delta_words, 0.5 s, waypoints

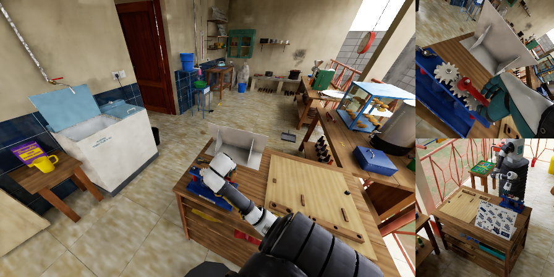R 83 577 464, 6 100 -3, 31 1 95, 25, tips 15 26 124, 21 67 125, 4 64 125, -13 66 123, -28 64 109. Base. Head -40 36. Camera 1547, 0 59 81, 100 0 0

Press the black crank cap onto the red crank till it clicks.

R up 2 ccw 1 open 10t500496500i500504500m500508500r501505499l501509500 B500501500 E502500
